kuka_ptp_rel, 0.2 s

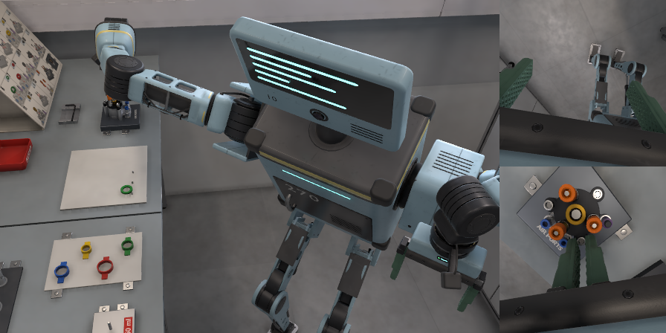R joints 149 65 70 71 82 97 30, -3 -785 88, 20 4 -98, 21 -98 0, 9. L joints 31 128 30 129 -43 85 -133, 319 292 244, 0 0 -100, 0 -100 0, 110. Torso joints 366. Base. Camera 909 260 951, -65 -38 -66, -53 85 3

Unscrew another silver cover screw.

R: PTP_REL {A1 0.88, A2 -0.15, A3 -0.17, A4 -0.08, A5 -0.22, A6 -0.65, A7 -23.35}
R: GRIP(0.0)
